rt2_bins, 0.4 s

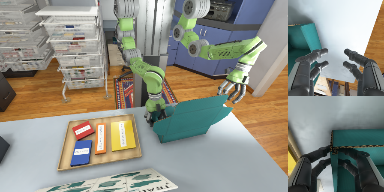R 526 -96 911, 25 8 -97, -9 99 6, 7, tips 18 -15 144, 18 8 141, -18 7 140, -18 -15 143. L 514 266 1030, 25 -20 -95, 4 98 -20, 39, tips 18 27 147, 18 -27 146, -18 -28 146, -18 27 147. Base. Camera 973 -266 1500, -74 16 -65, 17 98 5

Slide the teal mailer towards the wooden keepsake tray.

0 128 127 128 128 128 128 249 128 128 128 128 128 128 128 128 128 128 128 128 128 127 128 128 128 128 176 128 128 128 128 128 128 128 128 128 128 128 128 143 96 128
